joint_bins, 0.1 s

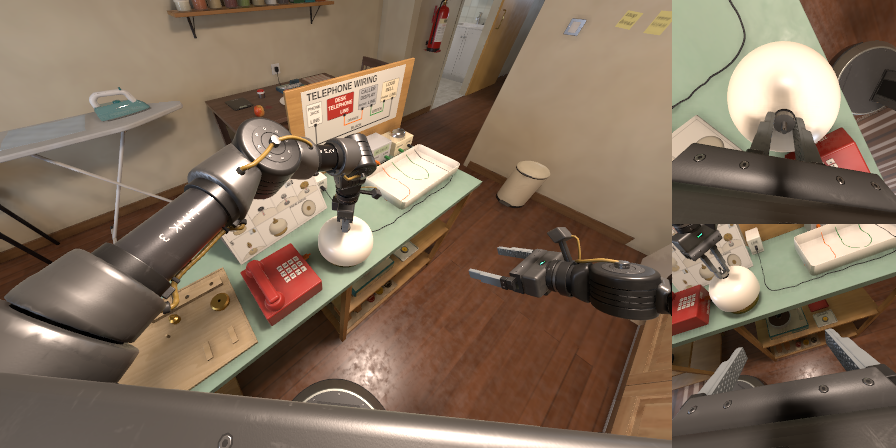R joints 93 87 -117 131 -20 -13 -99, 452 -351 228, 60 47 -64, 61 -79 0, 110. L joints 93 -13 -128 47 -62 28 -118, 621 12 142, 0 1 -100, -100 7 0, 27. Torso joints 815. Base. Head 5 49. Camera 128 6 708, 66 5 -75, 8 -100 0

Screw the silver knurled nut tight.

124 127 127 127 132 127 125 254 127 129 125 131 133 127 90 51 132 128 128 128 128 128
